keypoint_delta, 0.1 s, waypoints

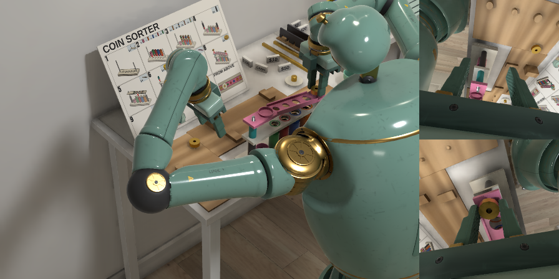R 278 1089 1506, 0 100 0, 55 0 -83, 29. L 0 1030 1275, 26 94 22, -65 0 76, 55. Base. Camera 1241, 0 64 76, 100 0 0

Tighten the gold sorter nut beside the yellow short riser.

R500499500502500496499500504 L501500500499500498499500498 B500500500
